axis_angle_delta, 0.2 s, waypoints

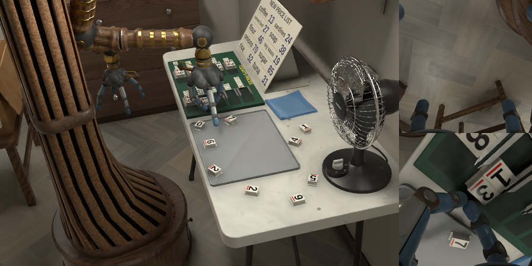R 395 -155 776, 0 0 -100, 97 -24 0, 0, tips 0 -10 177, 143 0 161, 0 7 175, -145 0 158. L 198 419 567, 0 0 -100, 0 -100 0, 195, tips 0 110 179, 110 0 179, 0 -110 179, -110 0 179. Base. Camera -242 -1572 1774, 31 75 -58, 90 -44 -8

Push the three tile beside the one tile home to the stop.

right position: 0.3 0.5 0.0; rotation: 0.11 -0.09 -0.99 0.5; gripper: 0.3; thumb: 0.0 -0.3 0.2; index: 0.4 0.0 -0.3; middle: 0.0 0.6 0.3; ring: -0.1 0.0 -0.1
left position: 0.0 -0.1 0.0; rotation: 0.78 -0.63 -0.01 0.1
base: 0.0 0.0 0.0
